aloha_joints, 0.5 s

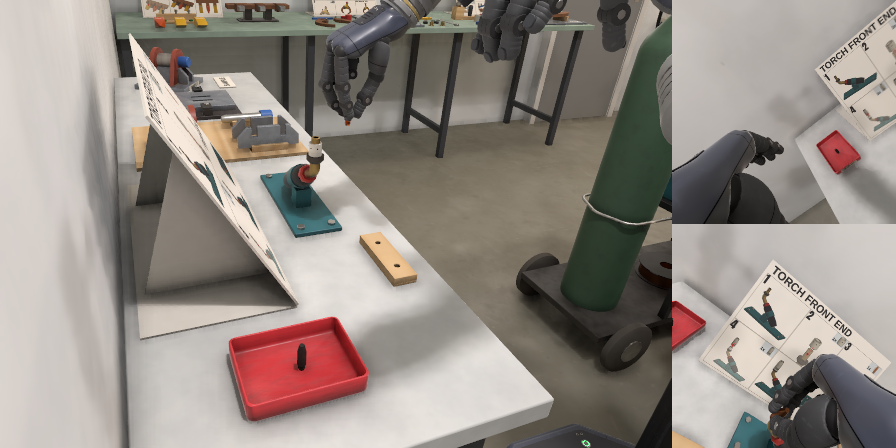R joints 65 100 -96 101 69 -50 47, 554 -289 208, 9 0 -100, 100 1 9, 0, tips 15 37 124, 24 51 125, 6 54 125, -10 41 59, -21 40 54. L joints -44 74 23 89 -45 -115 -6, 520 31 360, 0 0 -100, -100 0 0, 96, tips 15 12 123, 21 -106 124, 4 -106 125, -13 -107 122, -28 -104 102. Torso joints 655. Base. Camera 812 355 421, -31 -81 -50, -94 33 5
[-0.768, 1.300, 0.394, 1.550, -0.784, -2.015, -0.102, 1.00, 0.015, 0.012, 0.123, 0.021, -0.106, 0.124, 0.004, -0.106, 0.125, -0.013, -0.107, 0.122, -0.028, -0.104, 0.102, 1.137, 1.742, -1.674, 1.756, 1.201, -0.867, 0.817, 0.01, 0.015, 0.037, 0.124, 0.024, 0.051, 0.125, 0.006, 0.054, 0.125, -0.010, 0.041, 0.059, -0.021, 0.040, 0.054, 0.655, 0.000, 0.000, 0.000]

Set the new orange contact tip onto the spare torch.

[-0.767, 1.301, 0.394, 1.550, -0.784, -2.016, -0.102, 1.00, 0.015, 0.012, 0.123, 0.021, -0.106, 0.124, 0.004, -0.106, 0.125, -0.013, -0.107, 0.122, -0.028, -0.104, 0.102, 1.124, 1.711, -1.691, 1.580, 1.304, -0.804, 0.617, 0.00, 0.016, 0.042, 0.122, 0.023, 0.049, 0.124, 0.006, 0.051, 0.124, -0.010, 0.042, 0.060, -0.021, 0.040, 0.054, 0.654, 0.000, 0.000, 0.000]
